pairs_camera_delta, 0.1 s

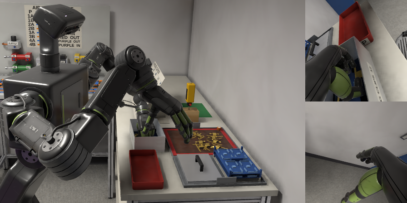R 38 87 949, -5 94 33, 97 12 -21, 96, tips 15 -12 123, 21 106 124, 4 106 125, -13 107 122, -28 104 102. L -53 198 1652, -6 96 26, -28 -26 92, 14, tips 17 -26 107, 18 -66 108, 7 -43 74, -10 -40 66, -22 -39 59. Base. Camera 754, 5 -94 -33

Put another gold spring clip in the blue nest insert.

R: position x=+0 y=+0 z=+0 thumb thumb_x=+0 thumb_y=+0 thumb_z=+0 | L: position x=+8 y=-39 z=-6 rotation rx=+0.4 ry=-0.6 rz=+0.1 grip=-2 thumb thumb_x=+1 thumb_y=-2 thumb_z=+0 index index_x=+0 index_y=+0 index_z=+0 middle middle_x=+0 middle_y=+0 middle_z=+0 ring ring_x=+0 ring_y=+0 ring_z=+0 little little_x=+0 little_y=+0 little_z=+0 | base forward=+0 left=+0 turn_left=+0.0
